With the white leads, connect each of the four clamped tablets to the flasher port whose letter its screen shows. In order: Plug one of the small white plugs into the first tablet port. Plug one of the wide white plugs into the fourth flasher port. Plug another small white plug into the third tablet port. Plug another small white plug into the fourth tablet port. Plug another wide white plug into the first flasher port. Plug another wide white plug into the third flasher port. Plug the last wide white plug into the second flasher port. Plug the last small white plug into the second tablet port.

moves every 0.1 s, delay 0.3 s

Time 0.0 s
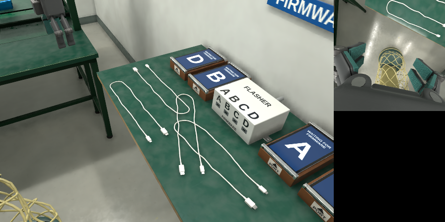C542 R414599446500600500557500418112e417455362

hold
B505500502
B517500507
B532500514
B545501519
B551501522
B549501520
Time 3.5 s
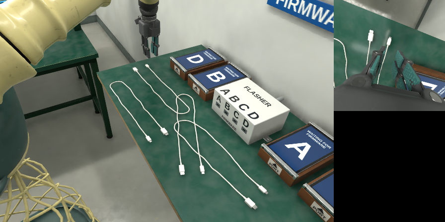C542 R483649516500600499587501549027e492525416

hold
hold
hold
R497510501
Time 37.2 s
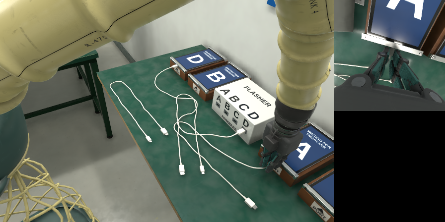C542 R577657364502600501546500411012e524502316

R497492499
R491478496
R480471494500507500500
R466474493500520500500e477465506
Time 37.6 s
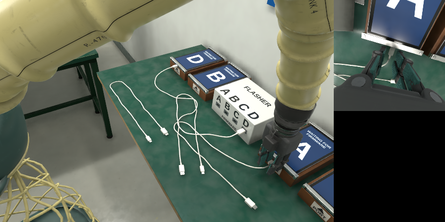C542 R577657364502600501546500411027e524502316

R460483497499531501500
R463493503499536501500
R468499507500537501500
R471502508500537501500
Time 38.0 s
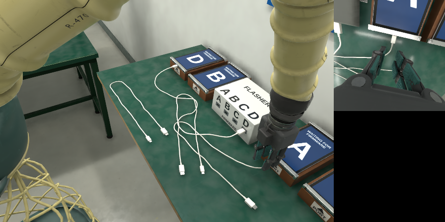C542 R569648361503600501533500406027e517491316

R473502507500537501500
R473502508500538501500
R474502509500538501500
R474502509500537501500e488494530
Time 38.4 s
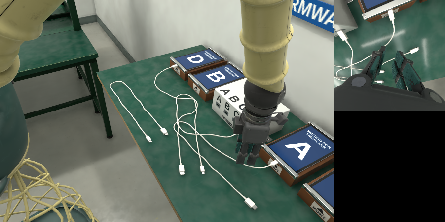C542 R555646364502600500480500402027e509481333

R473504509500537501500e489496527
R472507509501537500500
R472512509501536500500
R472518509501535501500
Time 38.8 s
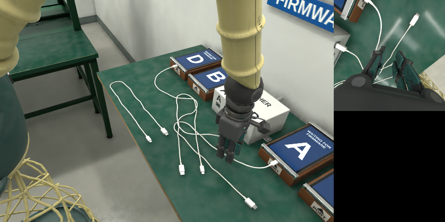C542 R544647368501600499430500428027e504478349

R477523507500530501500
R487524504500520500500
R494519502500510500500
R497509501501504500500
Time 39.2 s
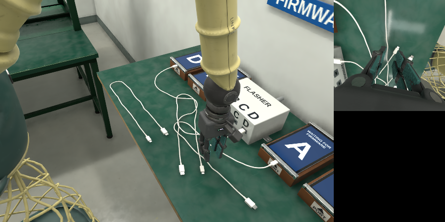C542 R531653372500600500403500476027e501479361

R499502501
hold
hold
hold
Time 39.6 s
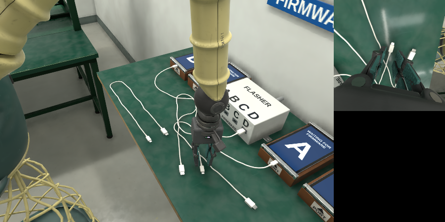C542 R528661373500600500400500495027e504485366

R499508500500499500494
R499515499
R500516500
R501511500
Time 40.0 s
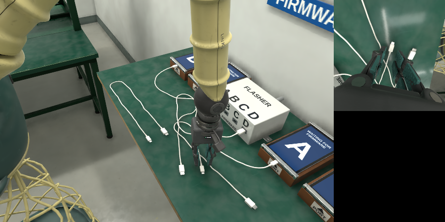C542 R528661373500600500400500495027e504485365

R500505500
hold
hold
R500501500500500500479
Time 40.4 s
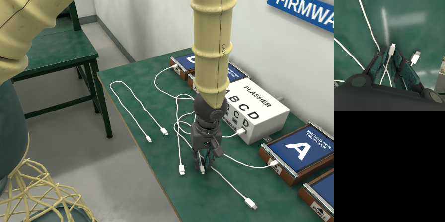C542 R528667373500600500400500495021e508490366

hold
hold
R499500500
hold
